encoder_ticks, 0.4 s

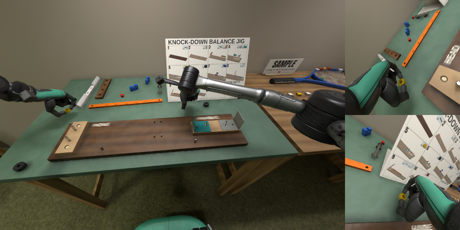R joints 85 35 -84 97 -138 85 -97, 585 -110 42, 1 0 -100, 94 -34 1, 8, tips 18 31 106, 18 62 108, 6 44 64, -10 41 58, -22 41 52. L joints 52 68 -40 84 86 -59 -19, 572 408 48, 0 0 -100, -91 42 0, 8, tips 18 -30 106, 18 -63 108, 6 -44 64, -10 -42 58, -21 -42 52. Torso joints 231. Base. Head -5 38. Camera 146 -7 433, 69 -7 -72, -9 -100 1
3013,2445,1093,3156,478,3013,948,8,18,31,106,18,62,108,6,44,64,-10,41,58,-22,41,52,2645,2825,1590,3008,3021,1375,1831,8,18,-30,106,18,-63,108,6,-44,64,-10,-42,58,-21,-42,52,231,0,0,2048,1990,2480

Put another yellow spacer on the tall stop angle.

3047,2452,1116,3175,513,3051,932,4,18,32,105,19,58,106,6,44,64,-10,41,58,-21,40,53,2681,2835,1603,3103,2998,1316,1915,0,17,-32,105,19,-58,106,7,-45,64,-10,-41,58,-21,-41,53,231,0,0,2048,1991,2480
